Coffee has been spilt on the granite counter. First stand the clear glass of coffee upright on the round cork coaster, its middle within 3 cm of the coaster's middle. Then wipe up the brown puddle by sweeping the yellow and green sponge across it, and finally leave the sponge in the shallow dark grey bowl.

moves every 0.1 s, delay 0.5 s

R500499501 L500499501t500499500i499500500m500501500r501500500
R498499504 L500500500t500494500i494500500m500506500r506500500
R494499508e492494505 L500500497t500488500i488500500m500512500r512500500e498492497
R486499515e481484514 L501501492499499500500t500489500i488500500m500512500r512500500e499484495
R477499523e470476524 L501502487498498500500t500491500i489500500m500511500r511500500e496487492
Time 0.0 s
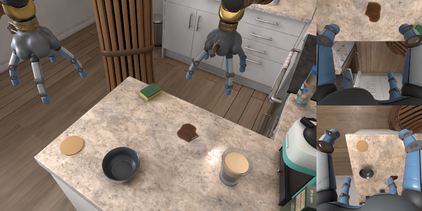C546 R409622401500600500598500520195t500390679i609500679m500609679r391500679e330595454 L558634424500600500402500480195t500610679i610500679m500390679r390500679e617584508

R470499531e464468533 L502503482498498500500t500494500i489500500m500511500r511500500
R466498534e460459542 L503505476498498500500t500495500i489500500m500511500r511500500
R465498536e462453548 L503506471497497500500t500495500i489500500m500511500r511500500e493501489
R465499536e467451552 L504507469496497499500t500493500i496500500m500504500r504500500e487504482
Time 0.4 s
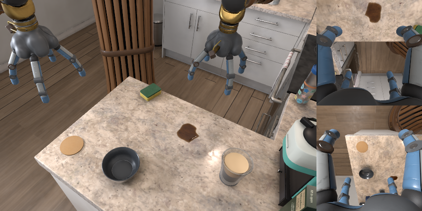C546 R407622403500600500598500520195t500390679i609500679m500609679r391500679e328594455 L559634422500600500402500480182t500601679i601500679m500399679r399500679e616583508

R467499534e474464549 L505507469497497499500t500492500i496500500m500504500r504500500e485505480
R470498531e480487541 L505507469497497500500t500502500
R477499525e486502530 L505508468496496499500t500495501i484500500m500516500r516500500
R485499516e492503518 L504508468496496499500t500499500i499500500m500501500r501500500
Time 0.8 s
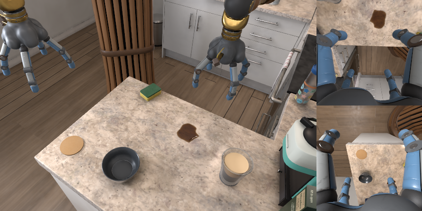C546 R394622416500600499598501520195t500390679i609500679m500609679r391500679e312579470 L560636412500600498403499476160t500592679i587500679m500413679r413500679e614580504

R493500509e497501507 L504508468496497499500t500495500i497500500m500503500r503500500
L505507468496497499500t500498499i507500500m500493500r493500500
L505507469496497500500
L505507469496497500500
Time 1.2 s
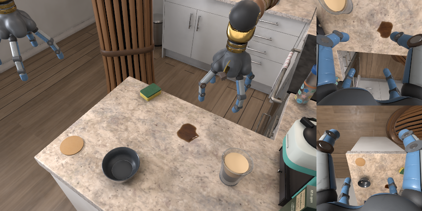C546 R380622430500600499598500520195t500390679i609500679m500609679r391500679e299565492 L562639398501600494404499471150t500588679i582500679m500418679r418500679e609580496

R500498502 L505506469496497499500
L504506469496497499500
L504506469496497499500
L505507469496496499500
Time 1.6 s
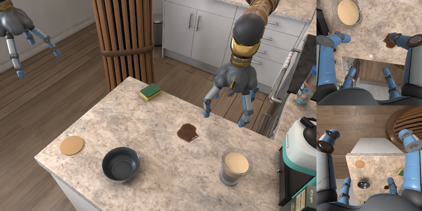C546 R377622433500600500598500520195t500390679i609500679m500609679r391500679e296566498 L564643383502600490406498466143t500583679i579500679m500421679r421500679e602581488

L505507469496496499500
L505507469496497499500
L505508473496497499500
L504509478496497499500
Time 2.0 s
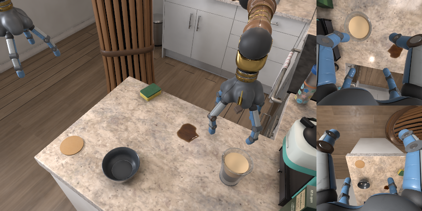C546 R377622433500600500598500520195t500390679i609500679m500609679r391500679e296565498 L566646369502599487407497462144t500582679i582500679m500418679r418500679e594582480

L503512485
L502514492
L501512497
L501509500
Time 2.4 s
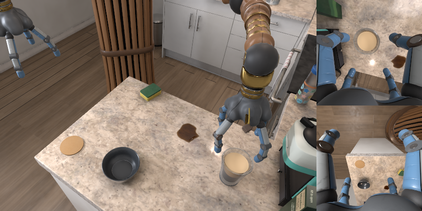C546 R377622433500600500598500520195t500390679i609500679m500609679r391500679e296565498 L568650354504598483410496458144t500582679i582500679m500418679r418500679e583582471

L501505501499500500500
L501501502
hold
hold
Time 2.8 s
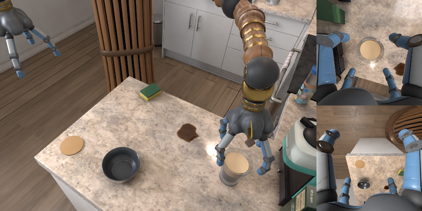C546 R377622433500600500598500520195t500390679i609500679m500609679r391500679e296565498 L569656348505598481410496456144t500582679i582500679m500418679r418500679e575584466

hold
hold
hold
R502499502 L501498503
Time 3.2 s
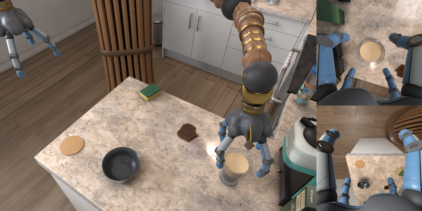C546 R377622433500600500598500520195t500390679i609500679m500609679r391500679e296565498 L569658347505598480410496456144t500582679i582500679m500418679r418500679e575585466

R502498503
hold
hold
hold
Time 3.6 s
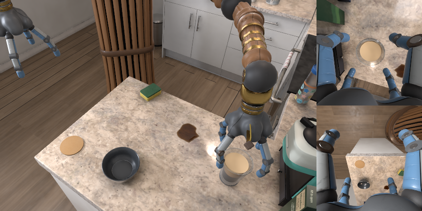C546 R377622433500600500598500520195t500390679i609500679m500609679r391500679e296566498 L569658347505598480410496456144t500582679i582500679m500418679r418500679e575585466

L501505502t500492500i495500500m500505500r505500500
L501511502t500486500i490500500m500510500r510500500
L501519502t500487500i489500500m500511500r511500500
L501526502t500493500i489500500m500511500r511500500
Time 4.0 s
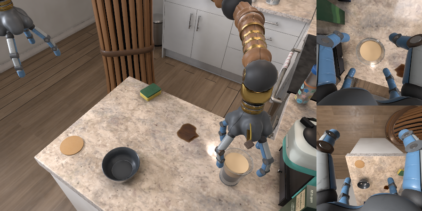C546 R377622433500600500598500520195t500390679i609500679m500609679r391500679e296565498 L569657348505598480410495456144t500582679i582500679m500418679r418500679e576585467

L500530502t500494500i488500500m500512500r512500500
L500528502t500490500i488500500m500512500r512500500
L501521503t500489500i488500500m500512500r512500500
L502514502t500488500i487500500m500512500r512500500
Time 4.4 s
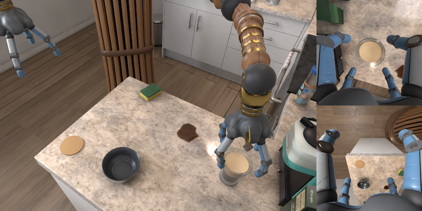C546 R377622433500600500598500520195t500390679i609500679m500609679r391500679e296565498 L569661348505598480410495456129t500572679i576500679m500424679r424500679e575587467

L501505502t500488500i487500500m500513500r513500500
Lt500488500i499500500m500513500r513500500
Lt500499500i497500499m500505500r502500500
Lt500494498i488500497m500510497r509500497
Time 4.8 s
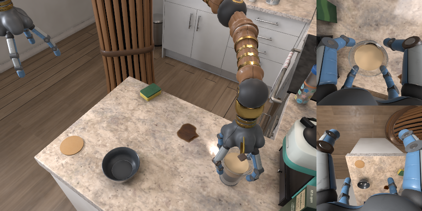C546 R377622433500600500598500520195t500390679i609500679m500609679r391500679e296565498 L569674348505598480410496456105t500562679i562500679m500438679r438500679e573593466

Lt500488495i478500493m499518493r517500493
Lt500483494i473500491m499524491r524500491
Lm500523492
Li475500492
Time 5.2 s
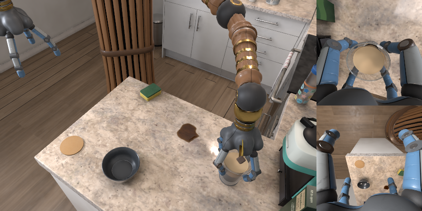C546 R377622433500600500598500520195t500390679i609500679m500609679r391500679e296565498 L569676348505598480410496456086t500552680i556500680m500447680r448500680e572594466

hold
hold
hold
hold
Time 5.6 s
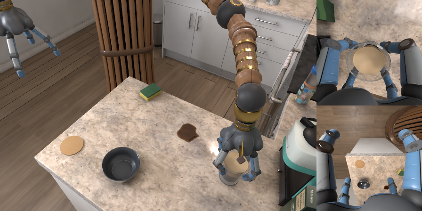C546 R377622433500600500598500520195t500390679i609500679m500609679r391500679e296565498 L569676348505598480410496456084t500552679i553500679m500449679r448500679e572595466

hold
hold
L500493502
L500488502
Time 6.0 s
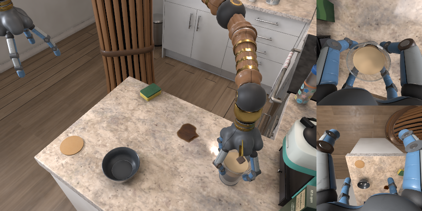C546 R377622433500600500598500520195t500390679i609500679m500609679r391500679e296565498 L569676348505598480410496456084t500552679i553500679m500449679r448500679e572595466

L501479502
L501471502
L501465502
L499464503
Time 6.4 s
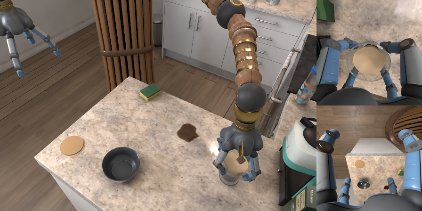C546 R377622433500600500598500520195t500390679i609500679m500609679r391500679e296565498 L569676348505598480410496456084t500552679i553500679m500449679r448500679e572595466

L492466504e498489498
L482472506
L470482509
R501499501 L460491511
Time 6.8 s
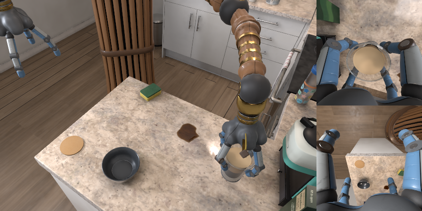C546 R377622433500600500598500520195t500390679i609500679m500609679r391500679e296565498 L569667348505598480410495456084t500552679i553500679m500449679r448500679e575591467

L456498512
L456499512
L456499512
L456498512
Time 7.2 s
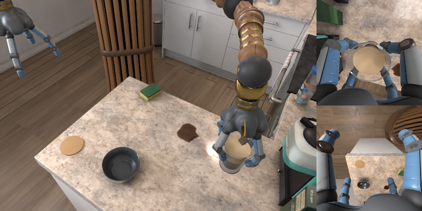C546 R377622433500600500598500520195t500390679i609500679m500609679r391500679e296566498 L565655349505598480410495456084t500552679i553500679m500449679r448500679e577585467

R501499502 L456498513
L455498513
L456498512
L456498512
